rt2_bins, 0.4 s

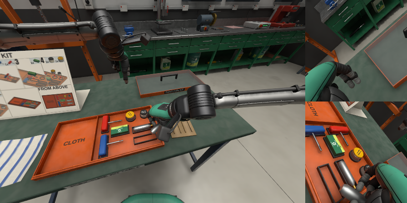R 378 -19 912, -1 0 -100, 69 72 -1, 9, tips 18 30 107, 18 63 108, 6 45 63, -10 43 56, -22 42 51. L 578 122 1021, 0 1 -100, -98 -17 0, 50, tips 15 -15 124, 24 -79 125, 6 -79 125, -10 -41 66, -21 -39 60. Base. Head 0 34. Camera 160 0 1264, 72 0 -69, 0 -100 0

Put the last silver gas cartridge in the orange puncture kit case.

0 115 166 116 128 127 34 255 128 128 128 128 128 128 128 128 128 128 128 128 128 128 128 128 128 128 128 128 128 124 128 128 128 128 128 128 128 128 128 128 128 128 128 128 128 128 128 128 128 128
